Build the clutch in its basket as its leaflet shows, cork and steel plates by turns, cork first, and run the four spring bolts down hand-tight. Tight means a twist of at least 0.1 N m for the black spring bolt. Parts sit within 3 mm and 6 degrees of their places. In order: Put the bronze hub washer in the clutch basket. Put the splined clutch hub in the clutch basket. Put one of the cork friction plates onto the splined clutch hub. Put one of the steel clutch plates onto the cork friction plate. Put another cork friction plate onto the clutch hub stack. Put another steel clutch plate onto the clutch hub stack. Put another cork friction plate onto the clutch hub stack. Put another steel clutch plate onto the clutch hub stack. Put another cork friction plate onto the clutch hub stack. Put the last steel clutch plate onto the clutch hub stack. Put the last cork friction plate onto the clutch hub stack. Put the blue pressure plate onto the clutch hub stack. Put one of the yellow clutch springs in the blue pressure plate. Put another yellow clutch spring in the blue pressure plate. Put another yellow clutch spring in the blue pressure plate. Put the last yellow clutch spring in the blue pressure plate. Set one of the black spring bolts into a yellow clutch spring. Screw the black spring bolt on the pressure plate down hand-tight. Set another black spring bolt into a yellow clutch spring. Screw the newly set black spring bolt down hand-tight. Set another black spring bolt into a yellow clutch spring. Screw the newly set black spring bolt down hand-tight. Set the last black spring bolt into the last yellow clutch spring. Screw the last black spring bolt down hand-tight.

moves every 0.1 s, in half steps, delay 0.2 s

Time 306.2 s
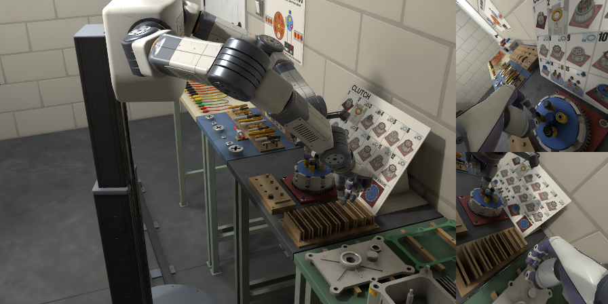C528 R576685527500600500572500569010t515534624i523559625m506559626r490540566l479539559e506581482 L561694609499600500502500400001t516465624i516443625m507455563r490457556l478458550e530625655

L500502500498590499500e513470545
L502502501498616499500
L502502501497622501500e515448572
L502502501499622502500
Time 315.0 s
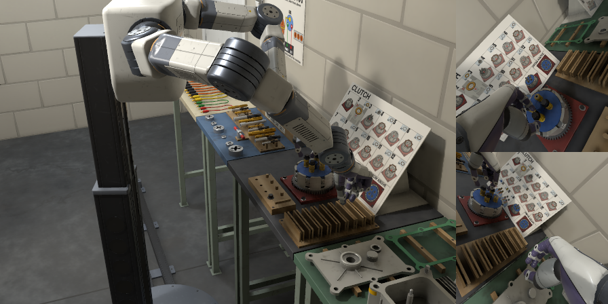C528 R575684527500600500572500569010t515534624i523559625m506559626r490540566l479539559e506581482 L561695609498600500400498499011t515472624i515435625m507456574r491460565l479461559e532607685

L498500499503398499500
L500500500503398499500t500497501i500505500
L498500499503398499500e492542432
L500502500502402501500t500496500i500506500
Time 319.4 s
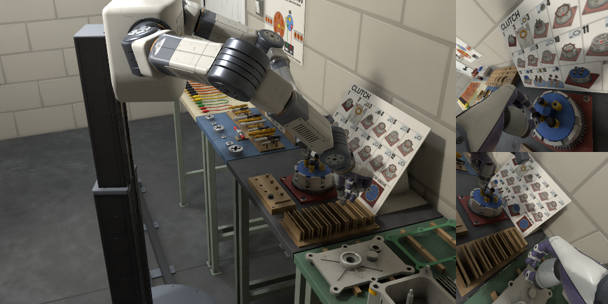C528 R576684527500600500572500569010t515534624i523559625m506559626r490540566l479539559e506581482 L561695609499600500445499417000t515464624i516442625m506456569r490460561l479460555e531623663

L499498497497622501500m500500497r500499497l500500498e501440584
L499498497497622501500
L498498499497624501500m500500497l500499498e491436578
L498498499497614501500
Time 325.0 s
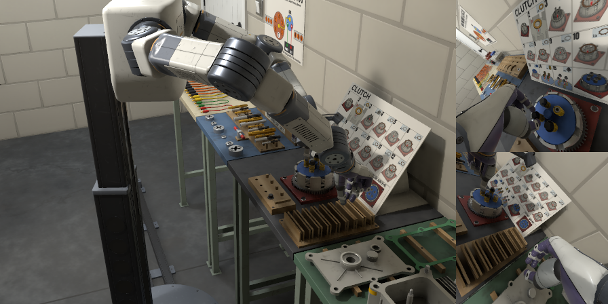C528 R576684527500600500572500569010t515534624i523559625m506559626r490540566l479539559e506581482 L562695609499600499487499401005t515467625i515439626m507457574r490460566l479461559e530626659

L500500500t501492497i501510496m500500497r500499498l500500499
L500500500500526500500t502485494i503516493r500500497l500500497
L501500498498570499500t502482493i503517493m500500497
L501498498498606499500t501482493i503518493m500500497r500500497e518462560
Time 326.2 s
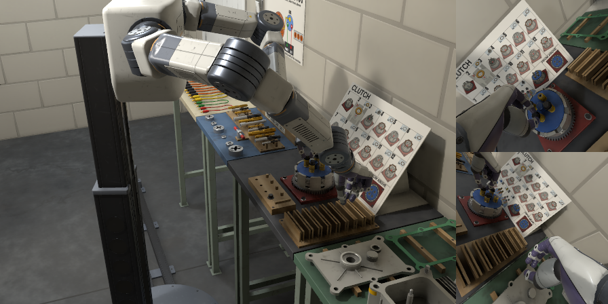C528 R576684527500600500572500569010t515534624i523559625m506559626r490540566l479539559e506581482 L561695609498600501400498496000t515464624i516442625m507456566r490460558l479459553e532612681

L498498499497552501500
L499498497t501491497i502509497
Lt500501500i500501500m500500501l500501501
L499498497500498500500t500502500i500498500
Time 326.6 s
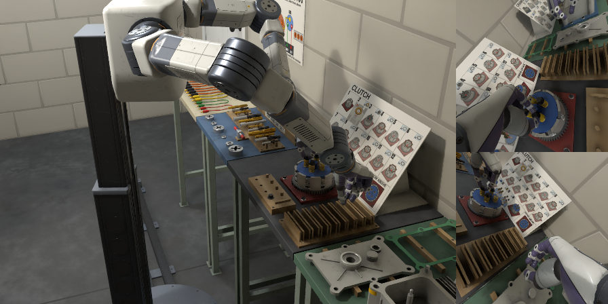C528 R576685527500600500572500569010t515534624i523559625m506559626r490540566l479539559e506581482 L561695609499600501412498548000t515464624i516442625m507456564r490459557l478458552e531603691

Lt500504500i499496500
L498500499500498500500t500504500i499496500
hold
Lt500503500i500498500m500500502r500501503l501501502
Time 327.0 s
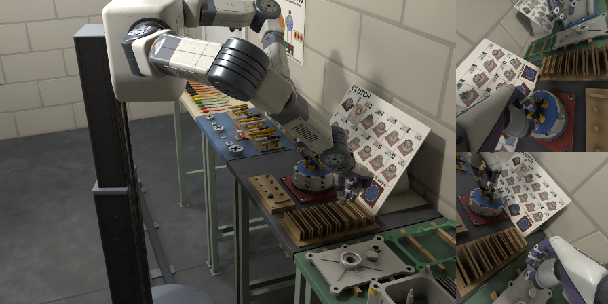C528 R576684527500600500572500569010t515534624i523559625m506559626r490540566l479539559e506581482 L561695609498600501412498548005t515467624i515439625m507456565r490459557l478459553e531603691

L502500501500492500500i500498500m500500504r500501506l501502503e502498497
L502500501500454500500l501502503e504520481
L501500498500412500500l501501503
L498502499502384501500m500500502r500500502l500500502e508560435
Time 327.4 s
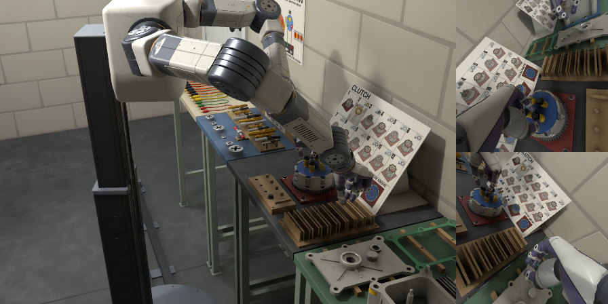C528 R576684527500600500572500569010t515534624i523559625m506559626r490540566l479539559e506581482 L561695609498600500410498543010t514471624i515435625m507456568r491460561l479461555e531603691

L500502500503378499500t501501501r500500502l500500502
L500500500503376499500m499500502r500500502e507556411
L498502499503376499500m499500502l500500502
L498500499504378500500m500500502r499500501e494552413
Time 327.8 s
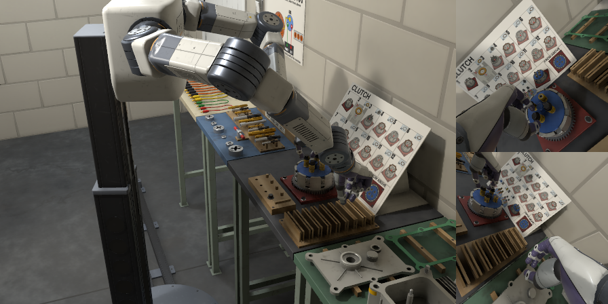C528 R576684527500600500572500569010t515534624i523559625m506559626r490540566l479539559e506581482 L562695609499600499405498470011t515472624i515435625m507456570r491460564l479462558e532613681

L497502501504378500500t500494500i500505500m500500504
L499500502503378499500m500500503r500500501e486544422
L497502501502386501500t499494500i500505500
L498500499502424501500i501504500
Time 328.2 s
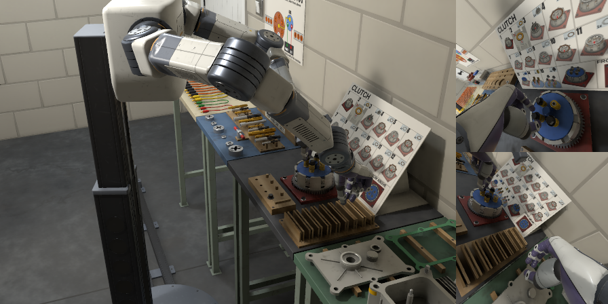C528 R576684527500600500572500569010t515534624i523559625m506559626r490540566l479539559e506581482 L561695609500600499458499409008t515469625i515437626m506457573r490460565l479461559e531624664

L498502499502466501500t500493498i501507498m500500499r500500499
Lt501487495i502514495m500500497r500500497l501499498
L500500500500508500500t502481492i503519492
L500500500500548500500m500500497r500500497l501499497
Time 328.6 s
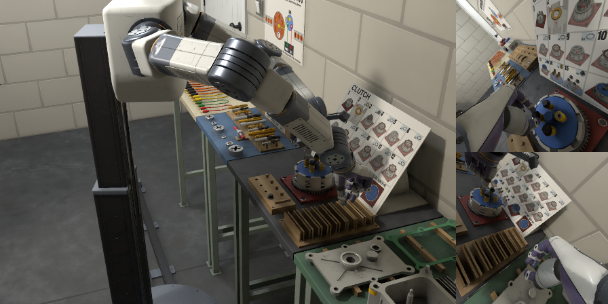C528 R576685527500600500572500569010t515534624i523559625m506559626r490540566l479539559e506581482 L561695609499600500502500400001t515465624i516440626m506456574r490460566l479461559e528629655

L500498500498590499500t502481493i503519493m500500497r500500497e516468551
L500498500497616501500m500500497r500500497l500500498
L500498500497622501500m500500497r500500497l500500498e518448576
L500500500499624502500
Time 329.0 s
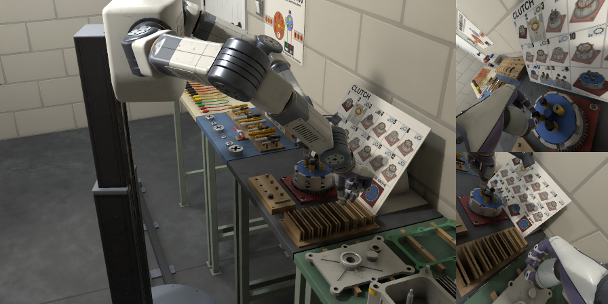C528 R576685527500600500572500569010t515534624i523559625m506559626r490540566l479539559e506581482 L561695609500600500464500407000t515464624i516441625m506456570r490460562l479460556e530627659

L501500498500622500500m500500497r500499497l500499498e506444583
L499498497497622501500
L499498497497622501500m500500497l500499498e494440585
L498500499497622501500t503482494i503518493m500500497r499499498l500499498
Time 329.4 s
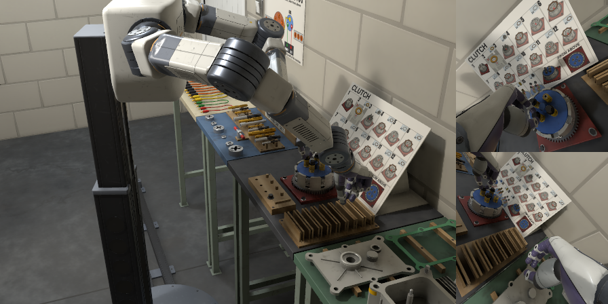C528 R576684527500600500572500569010t515534624i523559625m506559626r490540566l479539559e506581482 L561695609499600501406499465000t514464624i516442625m506456567r490460559l479460554e532617674

L499498497497614501500e492436560
L498498499497576501500
L499498497497534501500t502487495i502513495m500499499r500499499
L499498497499506502500t500496499i501505499m500499500r501500500
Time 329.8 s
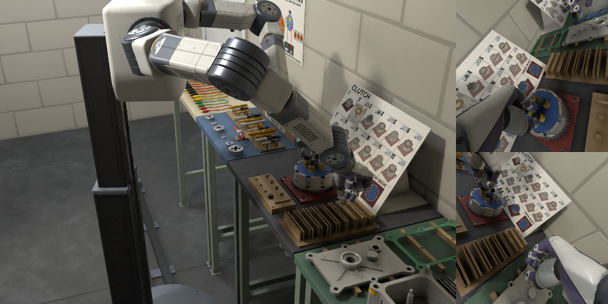C528 R576684528500600500572500569010t515534624i523559625m506559626r490540566l479539559e506581482 L561695609499600501409499542000t515464624i516442625m507456564r490459557l478459552e531605689

L499498497500498500500t500501500i500499500m500500501r500500501
Lt500503500i500497500
L498500499500490500500t500504500i499495500
L500502500500454500500t500507500i499494500m500502503r500502503l500502504
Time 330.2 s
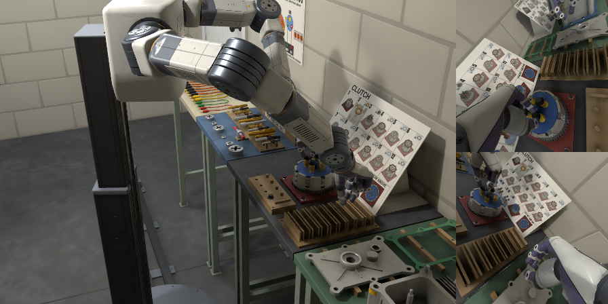C528 R576685527500600500572500569010t515534624i523559625m506559626r490540566l479539559e506581482 L561695609499600501412499548003t514466625i516440626m507455564r490459557l478459551e531602691

L500502500500412500500t500505500m500502504r500501506l500501503e506548459
L500502500500386500500t501503500i500498500m500502505l501503504
L501500498503376499500m500499506r500500503l501501505e511556416
L500500500503376499500r500500502
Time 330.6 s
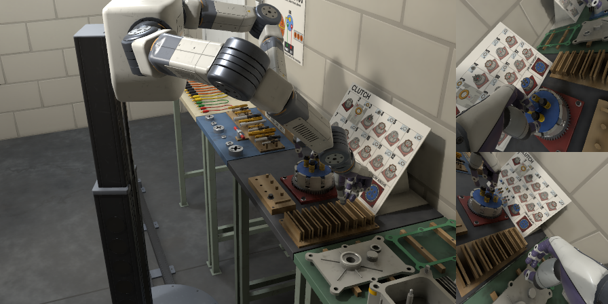C528 R576684528500600500572500569010t515534624i523559625m506559626r490540566l479539559e506581482 L561695609498600499401498511011t514472624i515434626m507458567r490460561l478460554e531608688

L500500500503376499500m500499504r500500502e500554409
L499502502503378499500r500500502
L500500500504378500500t500495500i500506500r500500502l500500501
L497500501503378502500e484546421
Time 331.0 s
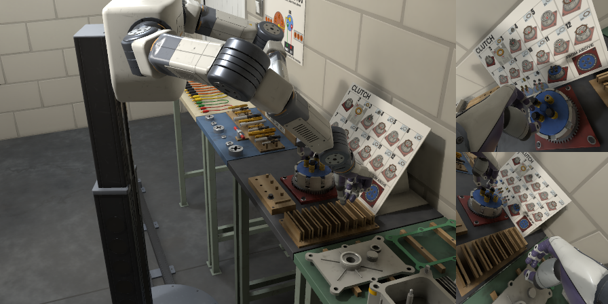C528 R576684527500600500572500569010t515534624i523559625m506559626r490540566l479539559e506581482 L561695608499600499425499434012t515472624i515434626m507457573r490460564l479461559e532619672

L497500501502386501500t500495500i501507500
L498502499503424499500t500495500i501505500
L498502499502466501500t500497500i501503499
L500500500t500496499i501507498l500500499
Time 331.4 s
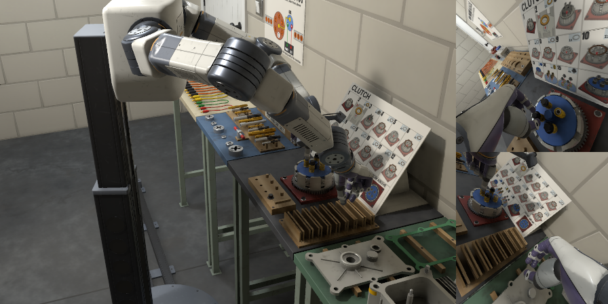C528 R576685527500600500572500569010t515534624i523559625m506559626r490540566l479539559e506581482 L561695609500600499495499400004t515467624i516439626m507457574r490460566l479461560e529628657

L500500500500506500500t501490496i502514495m500500497r500500497l501500498
L500500500500548500500t502485494i503518493l501500497
L501500498498590499500t502484493i503519492m500500497r500500497e516468551
L501498498498616499500t501484494i503519492m500500497r500500497l501500497
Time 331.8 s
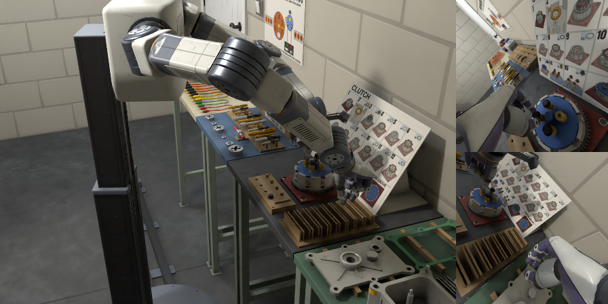C528 R576684528500600500572500569010t515534624i523559625m506559626r490540566l479539559e506581482 L561695609499600500498500400001t515465624i516441626m507457572r490460564l479461558e528630655

L501498498497622501500m500500497r500500497
L501498498499624502500m500500497r500500497l500500498e512448582
L499498497497624501500t502483494m500500497r500500497l500500498e508440584
L499498497497622501500
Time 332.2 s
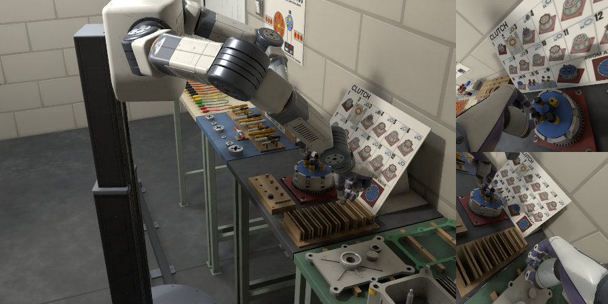C528 R576684528500600500572500569010t515534624i523559625m506559626r490540566l479539559e506581482 L561695609499600500429499430000t515464624i516442625m507457569r490460561l480461555e531623667

L499498497497622501500m500500497r500499497l500499498e495442583
L498498499497622501500
L498498499497614501500e492438560
L497498498497576501500m500499498r499499499l500499499
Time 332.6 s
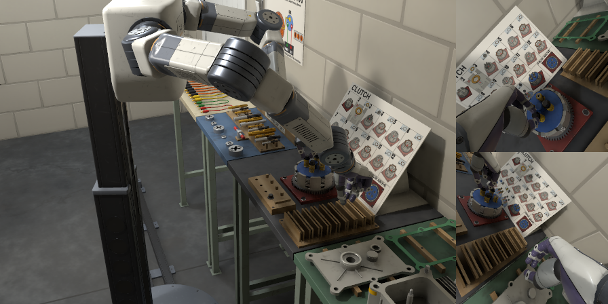C528 R576684527500600500572500569010t515534624i523559625m506559626r490540566l479539559e506581482 L561695609499600501400498506000t514465624i516442625m507456565r490460558l479460553e532612683

Lt502487496i502514495r500499499
Lt501496499i501505499m499500500r500499500
Lt500501500i500499500m500501501r500501500l500501501
Lt500503500i500497500
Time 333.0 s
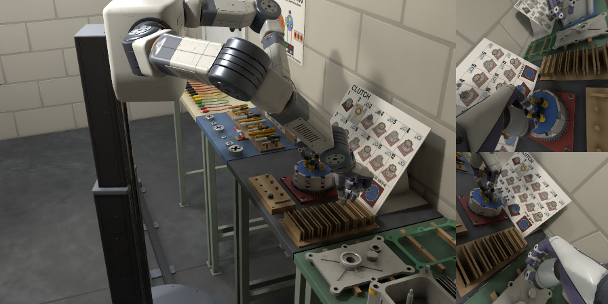C528 R576685527500600500572500569010t515534624i523559625m506559626r490540566l479539559e506581482 L561695609499600501413498548001t515465624i516442625m507455563r490459557l478459552e530603691

Lt500505500i499496499
Lt500506500i499495499m500500505r500500503l501501502
L503500499500498500500i499495500m500500504r500501504l501501505
Li500497500r500500507
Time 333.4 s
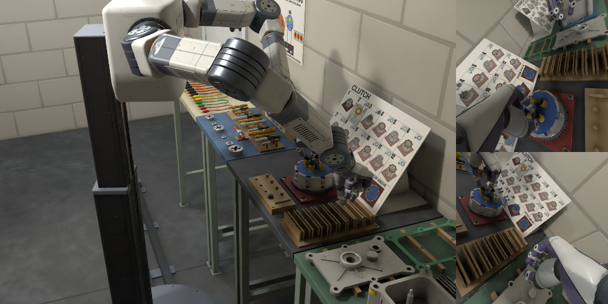C528 R576684527500600500572500569010t515534624i523559625m506559626r490540566l479539559e506581482 L561695609498600500412498548006t514468624i515438625m507457564r490460557l478460553e530603691

L502500501500474500500m499500502
L500502500500430500500i500501500m499500502l500500502e503540472
L498502499502394501500r500500502
L498500499503380499500m500500502r500500502l500500502e510558425
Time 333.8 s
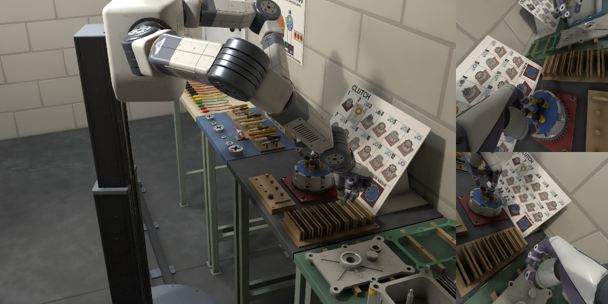C528 R576684527500600500572500569010t515534624i523559625m506559626r490540566l479539559e506581482 L561695609498600500407498538011t514472624i515434625m506457569r490460564l479461557e530604691

L500500500503378499500t501500501m500500502
L500500500503378499500m500500502e503556413
L500502500503376499500m500500502
L500500500504376500500m500500502e492552412
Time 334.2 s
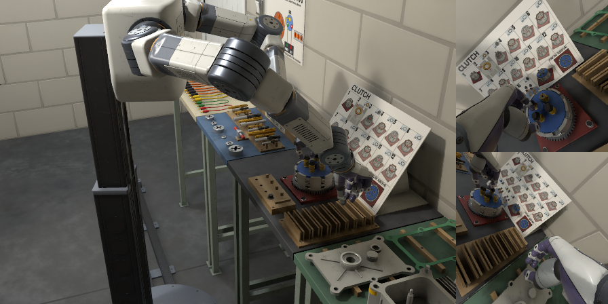C528 R576685527500600500572500569010t515534624i523559625m506559626r490540566l479539559e506581482 L561695609499600499408498461011t515472624i515434625m506457571r490460566l479461559e532615679

L497502501504378500500t500494500i500505500m500499503
L498500499503378499500m500499502e484538425
L497502501502402501500t500494500i501505500
L500500500502446501500t500495500i501505500
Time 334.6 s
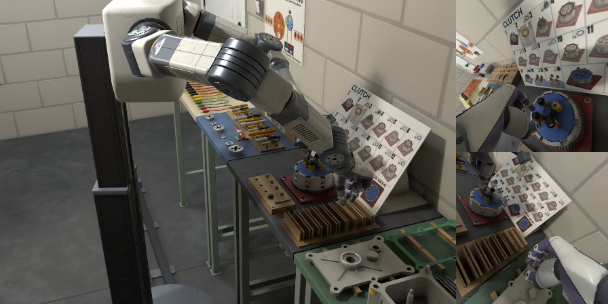C528 R576685527500600500572500569010t515534624i523559625m506559626r490540566l479539559e506581482 L561695609500600499468499405008t515469625i515436625m506457574r490460566l479461560e530626663

L499502502502482501500t500497499i500504499
Lt501491497i501509497m500500498r500500498l500499498
L500500500500526500500t502485494i503516494m500500497r500500497l501500497
L503500499498570499500t502482493i503517493m500500497l501499497
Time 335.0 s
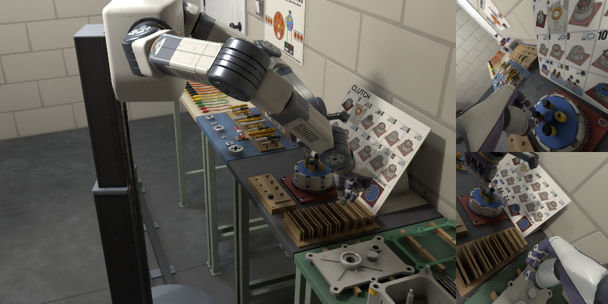C528 R576684527500600500572500569010t515534624i523559625m506559626r490540566l479539559e506581482 L561695609499600500502500400002t515465625i516440626m506456574r490460566l478461560e528630655

L503498499498606499500t501481493i503519493m500500497r500500497l501499497e517464561
L500498500497620501500m500500497r500500497
L500500500499622502500t502482493m500500497l500500498e514448578
L500500500499622502500m500500497r500500497l500500498
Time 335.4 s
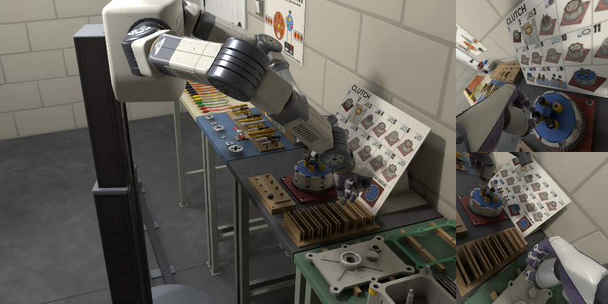C528 R575684527500600500572500569010t515534624i523559625m506559626r490540566l479539559e506581482 L561695609500600500454500411000t515463624i516441625m506456571r490460562l479460556e530627661

L501500498498622499500e504442584
L501500498497622501500m500500497r500499497l500499498
L499498497497622501500e493438582
L499498497497622501500
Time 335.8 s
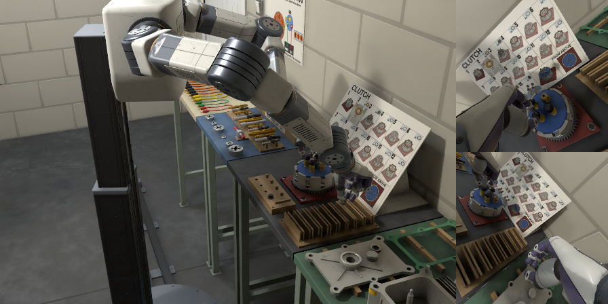C528 R576684527500600500572500569010t515534624i523559625m506559626r490540566l479539559e506581482 L561695609499600500403499475000t515464624i516442625m507456567r490460559l479460553e532616677

L499498497497598501500t503481493m500500497r500499498l500499498
L498498499497554501500e496468526
Lt501490497i501509497m500500499r500499500l500500499
L499498497500500500500t499500500i500501500m500500502r500501501l500501501
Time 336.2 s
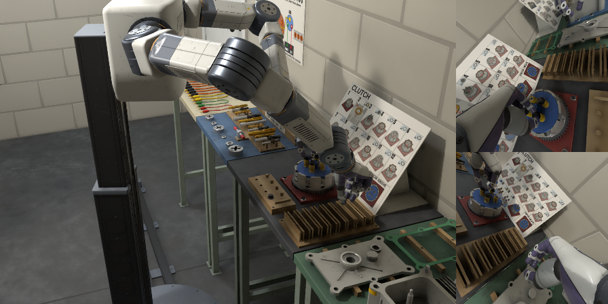C528 R576684528500600500572500569010t515534624i523559625m506559626r490540566l479539559e506581482 L561695609499600501411498546000t515464624i516442625m507456564r490459557l478459551e530605691

Lt500502500i500498500
Lt500504500i500496500
L500500500499474502500t501506500i500494500m500500502r500500502l500500502
L500502500500430500500m500500502r500500502l501501504e503540472
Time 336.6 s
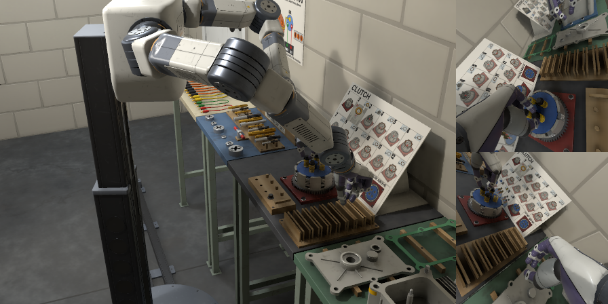C528 R576684527500600500572500569010t515534624i523559625m506559626r490540566l479539559e506581482 L561695609499600501412499548003t514466624i516440626m507456565r491459557l478459552e530603691

L500502500500394500500i499497500m500500502r500500504l500501503
L501500498503380499500m500500502r500500504l501502503e510560425
L500502500503376499500m500500502l501501503
L498500499503378499500m500500502e503556409
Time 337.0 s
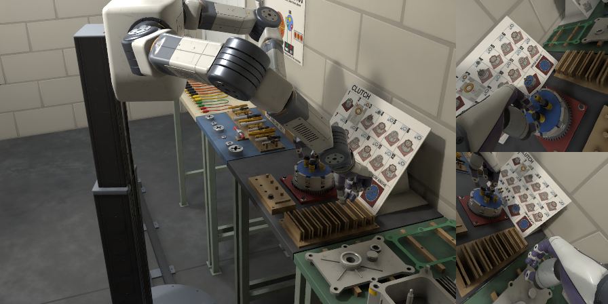C528 R576684528500600500572500569010t515534624i523559625m506559626r490540566l479539559e506581482 L561695609498600499400498500011t515472624i515435626m507456568r491460561l478460555e531610687

L498500499503378499500m499500502r499500502
L500500500504378500500m499500502l500500502e492548412
L499502502503378502500t500495500i501506500m500501505r500500503
L500500500503378499500r500500502
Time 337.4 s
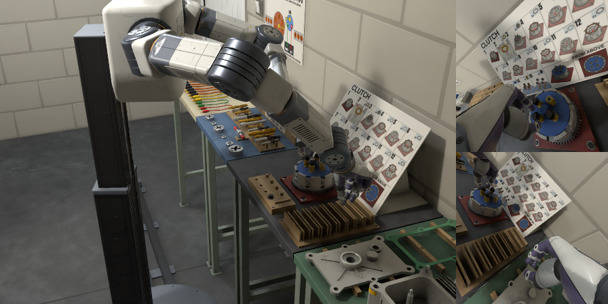C528 R576684527500600500572500569010t515534624i523559625m506559626r490540566l479539559e506581482 L561695608499600499432499427012t515472624i515434626m506456570r490460564l479461558e531621671

L498502499503402499500t500495500i501506500m500500503
L497502501502446501500t500495500i500505500
Lt500498499i500504499e501498491
Lt500493498i501509497m500500498r500500499l500499499
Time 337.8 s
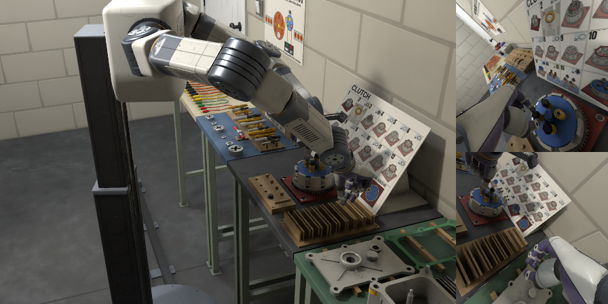C528 R576685527500600500572500569010t515534624i523559625m506559626r490540566l479539559e506581482 L561695608500600500499500400004t515467625i516439626m506457574r490460566l479461559e528630656

L500500500500526500500t501486495i503515494m500500497r500500497l501500497
L501500498500570500500t502482493i503518492m500500497
L501498498498606499500m500500497r500500497l501500497e515466560
L501498498498622499500t502482493i504519492m500500497r500500497l501500497
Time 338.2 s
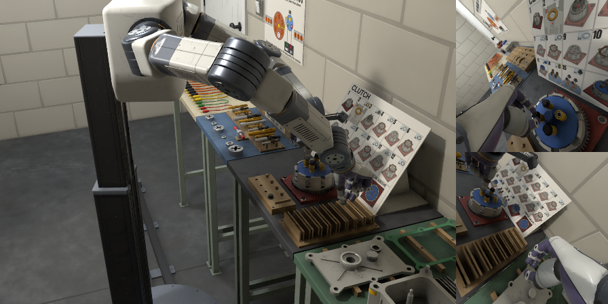C528 R576684527500600500572500569010t515534624i523559625m506559626r490540566l479539559e506581482 L561696609499600500491500400001t515465624i516442625m506456572r490460564l479461558e528630656

L500498500497622501500t502483494m500500497e516448579
L501498498499622502500i503519493m500500497r500500497l500500498
L501498498499622502500e504444584
L499498497497622501500t505482494m500500497r500499497l500499498e497440587
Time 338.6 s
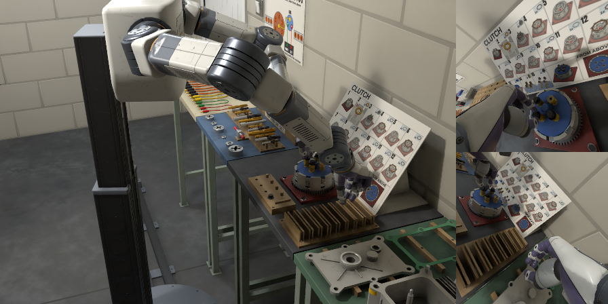C528 R575684528500600500572500569010t515534624i523559625m506559626r490540566l479539559e506581482 L561695609499600500422499438000t514464623i521442625m506456569r490460561l480461555e531622669

L498498499497620501500
L498500499497622501500t505481493m500500497r500499498e491438569
L498498499497598501500t505482493m500500497l500499499
L498498499497554501500
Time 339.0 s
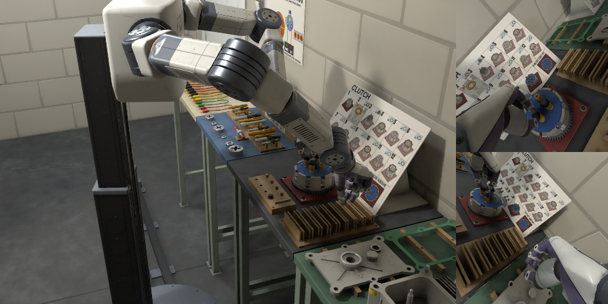C528 R576685527500600500572500569010t515534624i523559625m506559626r490540566l479539559e506581482 L561696609498600501401498516000t514464624i517442625m506456566r490459558l479460552e531611685

Lt502491497i501510497m500499500
L498498496497500501500t499500500i500501500m500500502l500501501
L499498497500496500500t499502500i500498500
Lt499504500i500496500
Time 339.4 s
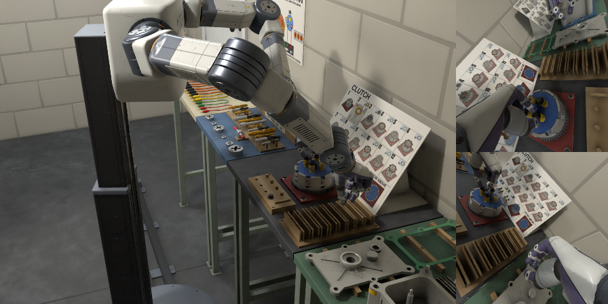C528 R576685527500600500572500569010t515534624i523559625m506559626r490540566l479539559e506581482 L561695609498600501413498549001t515465624i516441626m506456564r490459557l479459552e530604692

L500500500500498500500t500506500i500494499m500500502r500500502l501500502
Lt500506500i499494499m500499504l501501502
L500502500t501504500i499497500m500500504r500501505l500501505
L500502500500492500500m500500504
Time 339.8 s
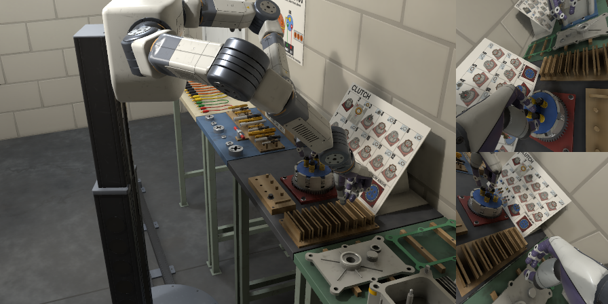C528 R576684527500600500572500569010t515534624i523559625m506559626r490540566l479539559e506581482 L561695609499600500412499548008t514470624i516436625m506456566r490459558l479460553e530604692

L500500500500454500500l500500502e502526480
L500500500500410500500m500500502r500500502l501500502
L501500498502384501500m500500502r500500502e509558433
L501500498503378499500m500500502
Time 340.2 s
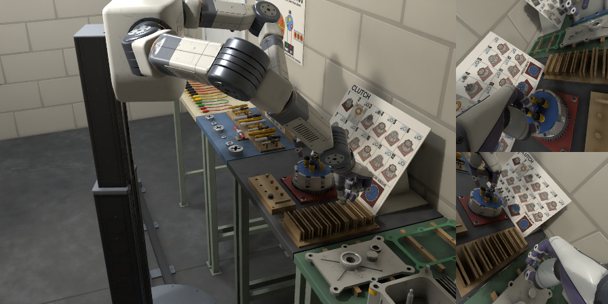C528 R576684528500600500572500569010t515534624i523559625m506559626r490540566l479539559e506581482 L561695609498600500405498530012t515472624i515434626m507456570r490460562l478461557e530606691

L501500498503378499500m500500502r500500502l500499501e507554411
L498502499503378499500m500500502
L498500499503376499500r500500502e493554410
L497500501504378500500t500495500i500506500
